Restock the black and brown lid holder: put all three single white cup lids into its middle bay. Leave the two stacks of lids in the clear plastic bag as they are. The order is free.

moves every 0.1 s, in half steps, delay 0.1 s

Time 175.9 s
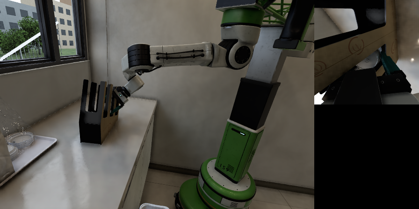C521 R431596460428564474569566471082e486515405

R500500500
hold
hold
hold
hold
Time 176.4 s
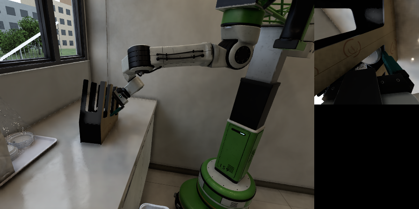C521 R431597459428564473569566470094e486515405

hold
hold
R525492501
R554486503
R581480506e499486494
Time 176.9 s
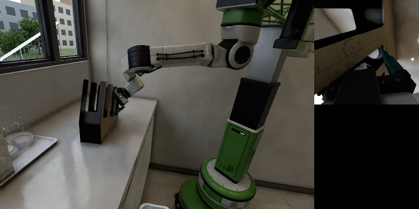C521 R433596459428564473569566470094e486515405

R595476507e498484500
R600466508500498500500e497484507
R598458510e496484511
R595454515e496486519
R587456517e494476532
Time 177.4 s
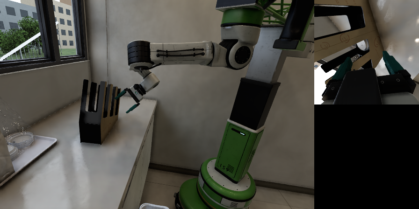C521 R457589461428564474569566471094e486511405

R568464513e494462542
R547474509e494458540
R523486503e497474523
hold
R502500500
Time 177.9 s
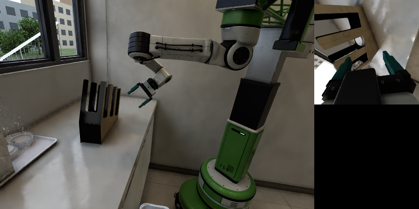C521 R472581464428564474569566471094e485504412

hold
hold
hold
hold
hold
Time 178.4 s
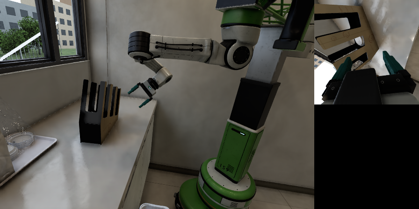C521 R472581464428564473569566471094e485504413

hold
hold
hold
hold
hold
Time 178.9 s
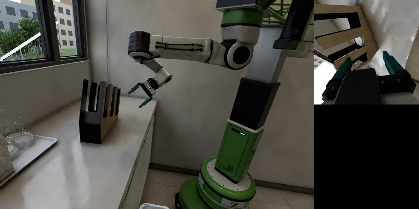C521 R472581464428564473569566471094e485504413

done
